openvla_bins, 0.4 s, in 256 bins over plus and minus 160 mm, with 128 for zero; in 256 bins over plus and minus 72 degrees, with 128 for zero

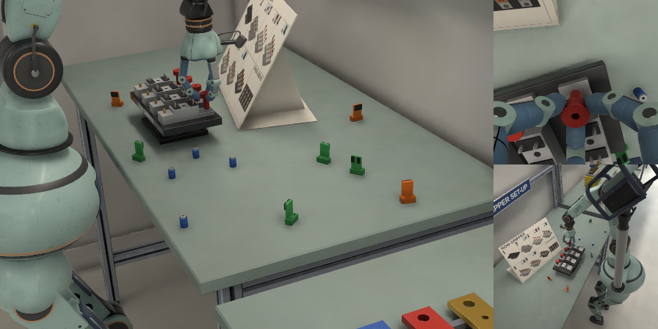R -94 -162 1771, 6 90 44, -42 42 -80, 20, tips 0 -18 145, 16 9 145, -15 9 145. Base. Camera 724, -6 -90 -43

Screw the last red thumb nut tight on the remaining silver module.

128 128 128 131 165 146 46 128 117 132 140 134 133 117 134 134 128 128 128
